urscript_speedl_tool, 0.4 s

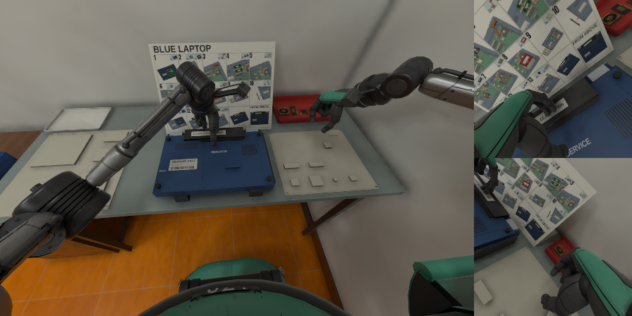R 261 349 398, -1 100 1, -42 -1 91, 21, tips 14 22 124, 15 72 125, 7 44 74, -10 40 66, -22 39 59. L -70 395 388, 3 97 -23, 8 -23 -97, 59, tips 15 -8 125, 23 -82 125, 6 -82 124, -10 -41 66, -22 -39 59. Base. Head -6 46. Camera 454, 1 80 60, 100 -1 0

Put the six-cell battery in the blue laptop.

speedl(in_tool([0.000, 0.000, 0.000, 0.00, 0.00, 0.00]), a=5) # right
rq_move(198) # right
set_thumb([0.000, 0.000, 0.000]) # right
set_index([0.000, 0.000, 0.000]) # right
set_middle([0.000, 0.000, 0.000]) # right
set_ring([0.000, 0.000, 0.000]) # right
set_little([0.000, 0.000, 0.000]) # right
speedl(in_tool([0.000, 0.018, -0.062, 0.00, 0.00, 0.00]), a=5) # left
rq_move(82) # left
set_thumb([0.000, 0.000, 0.000]) # left
set_index([0.000, -0.003, 0.000]) # left
set_middle([-0.001, -0.006, 0.000]) # left
set_ring([0.000, 0.000, 0.000]) # left
set_little([0.000, 0.000, 0.000]) # left
set_base([0.000, 0.000, 0.000])
set_head([0.00, 0.00])
